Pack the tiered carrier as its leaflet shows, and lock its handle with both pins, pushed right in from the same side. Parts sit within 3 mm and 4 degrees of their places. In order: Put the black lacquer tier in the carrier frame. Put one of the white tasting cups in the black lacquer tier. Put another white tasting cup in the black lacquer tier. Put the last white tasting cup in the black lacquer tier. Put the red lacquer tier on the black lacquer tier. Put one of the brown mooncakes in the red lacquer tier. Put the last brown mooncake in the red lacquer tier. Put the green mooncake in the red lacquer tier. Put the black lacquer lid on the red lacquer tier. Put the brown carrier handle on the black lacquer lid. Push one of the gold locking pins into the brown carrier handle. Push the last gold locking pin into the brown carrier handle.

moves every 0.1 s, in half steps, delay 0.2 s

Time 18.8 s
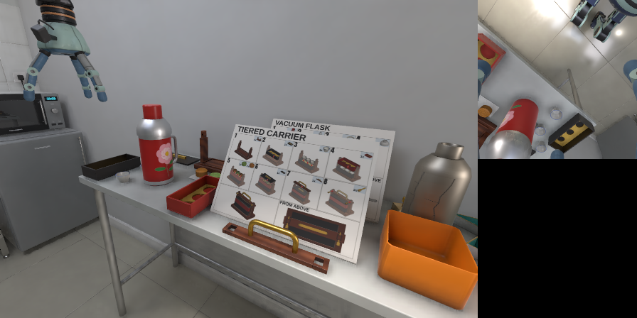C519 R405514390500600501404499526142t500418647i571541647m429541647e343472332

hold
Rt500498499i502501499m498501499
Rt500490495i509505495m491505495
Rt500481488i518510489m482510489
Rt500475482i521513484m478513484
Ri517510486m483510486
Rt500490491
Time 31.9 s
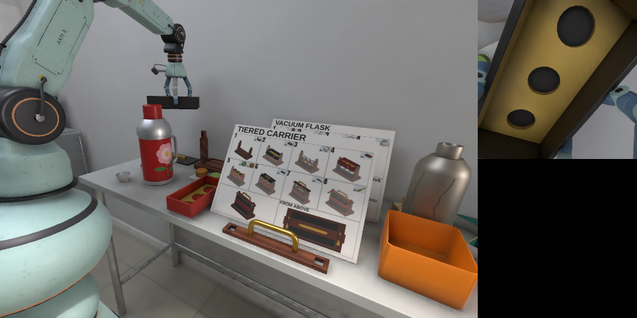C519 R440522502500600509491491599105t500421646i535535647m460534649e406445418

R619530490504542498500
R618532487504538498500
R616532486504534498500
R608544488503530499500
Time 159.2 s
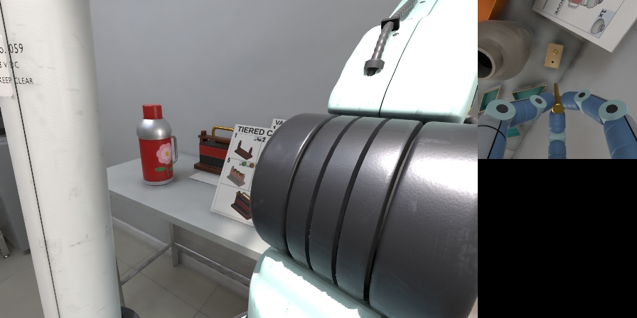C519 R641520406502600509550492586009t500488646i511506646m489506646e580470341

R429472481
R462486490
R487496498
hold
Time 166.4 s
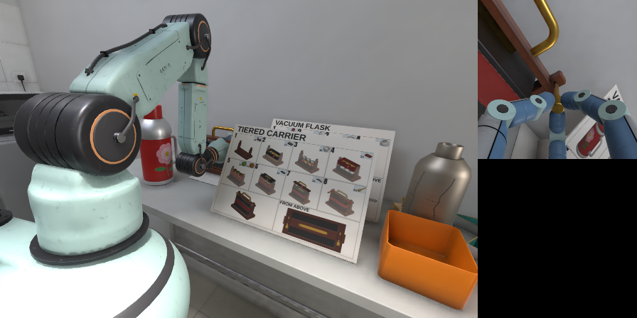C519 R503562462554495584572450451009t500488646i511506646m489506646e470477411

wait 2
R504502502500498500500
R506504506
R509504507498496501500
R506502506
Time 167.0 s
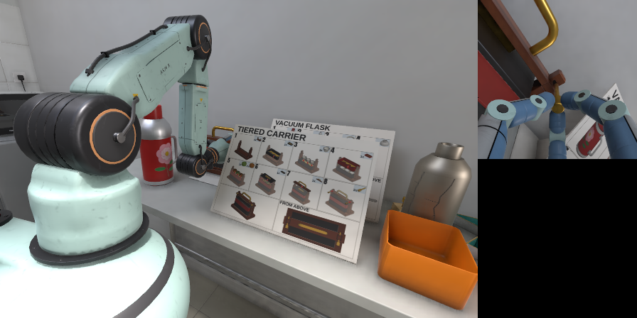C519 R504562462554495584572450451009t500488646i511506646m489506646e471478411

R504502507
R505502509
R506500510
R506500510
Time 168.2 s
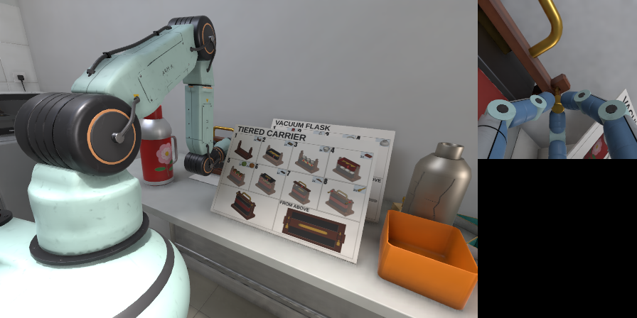C519 R508563468552496585573450453009t500488646i511506646m489506646e473478410

hold
hold
Rt500504498i495497497m505498497
Rt500499500i500500501m501500500
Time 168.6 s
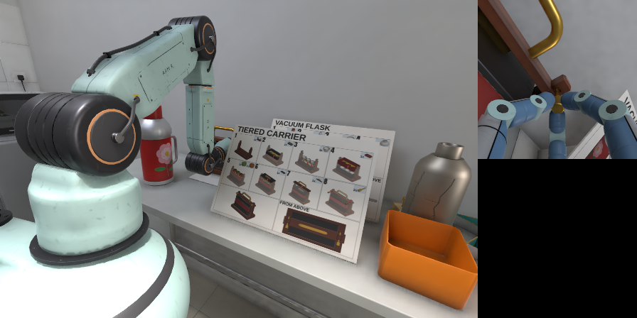C519 R508563468552496585573450453009t500488646i511507646m489506646e473478410

Ri501500501m499501500
Rt500499500i501500500
hold
R500502500
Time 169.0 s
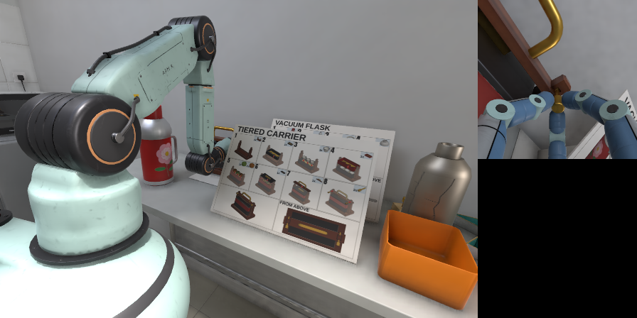C519 R508563468552496585573450453012t500487647i512507647m488507646e473478410

R500504500
R500504500
Rt500491500i507504500m493504500
R499500498t500490499i508505500
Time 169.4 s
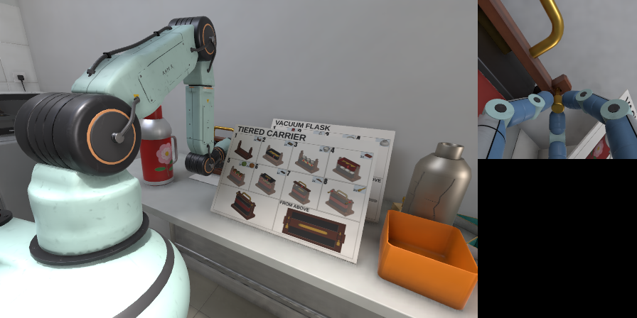C519 R508563468552496585573450453012t500486647i513507646m487507646e473479411

R497500495t500492500i507504500m494503500
R494500490t500498500i503501500
R490502483
R488502479
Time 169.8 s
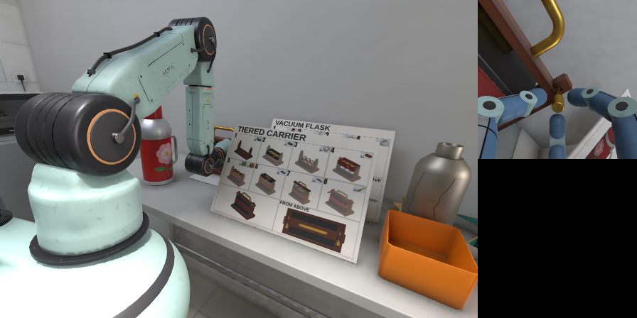C519 R508563468552496585573450453028t500478646i519511646m482511646e473479411

R485498483494498501500t500499500i500500501m499501500
R487492494482496501500
R486486499467494503500
R480482502452492505500
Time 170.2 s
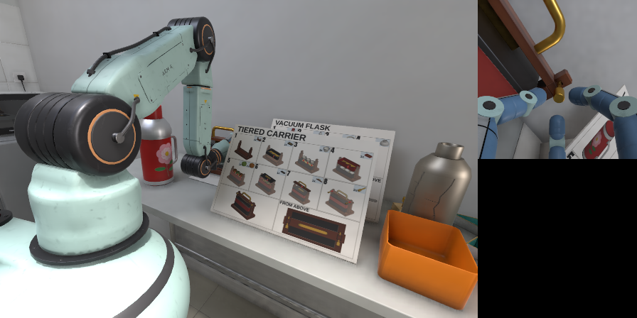C519 R505564464552497586573449454028t500478646i520511646m481511646e472478410

R479478503440488505500
R481476504434482506500
R482476506433476505500
R484474505433474505500
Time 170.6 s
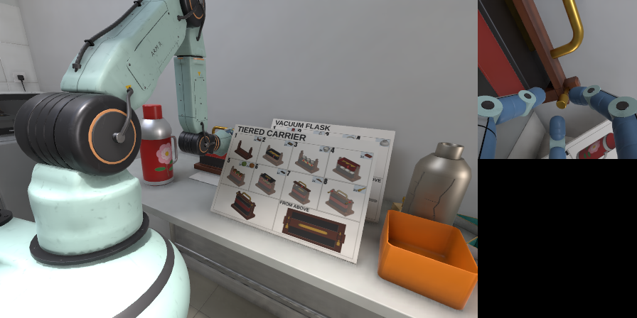C519 R501561465546527585577440477030t500477646i520511647m480512646e467458396

R487478505439474506500
R488480507447474505500
R494482506453476502500
R496482509453474502500
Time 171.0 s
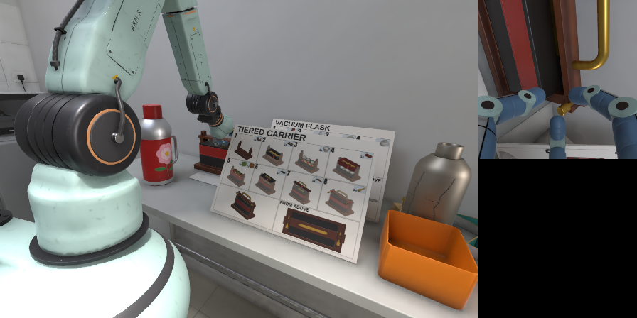C519 R497557466530565570579441520030t500477646i520511647m480512646e462443377

R493476516447466505500
R500476519442462508500
R515476521442462508500
R532488518444466507500
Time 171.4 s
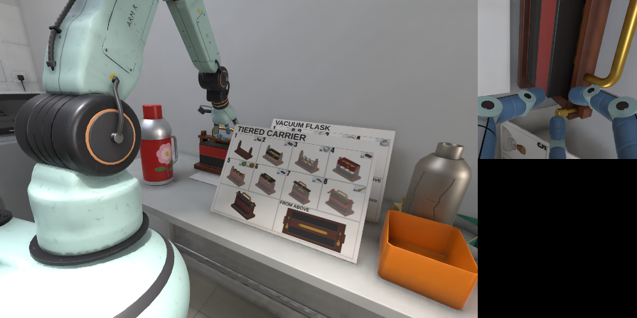C519 R495553468516586548571456555030t500477646i520511647m480512646e462442375

R546504510450472509500
R550516503461480509500
R548520499475490505500
R536518498488496503500
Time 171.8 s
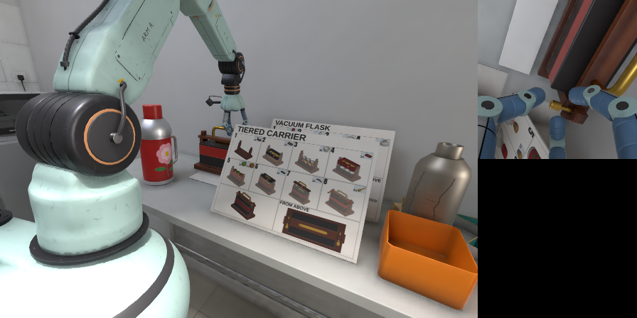C519 R501550470502599512555489583030t500477646i520511647m480512646e469452389

R517510497496500500500
R503502498
hold
hold
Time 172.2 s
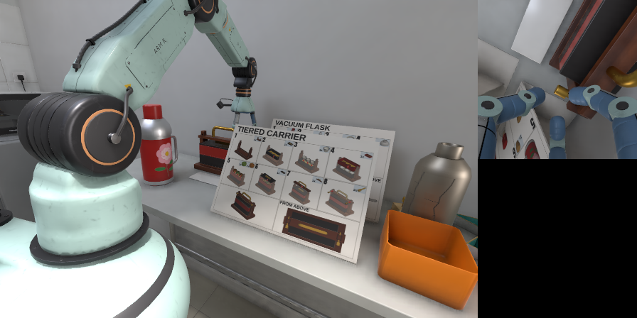C519 R508554470499600500551500586030t500477646i520511647m480512646e474460395

R500520500
R499536503500498500500i499500499
R499542503t500503499i494497498m504498499
R501536502t500502500i499499500m502499500
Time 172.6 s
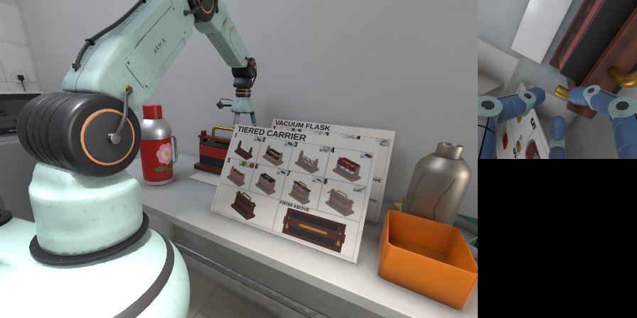C519 R508555470499600500551500586030t500477646i520511647m480512646e474460396

R500520500t500503499i496498499m503498499
R499506498t500499501i501501501m499500501
Rt500500501m500500501
R500500500t500503501i497498501m503498501
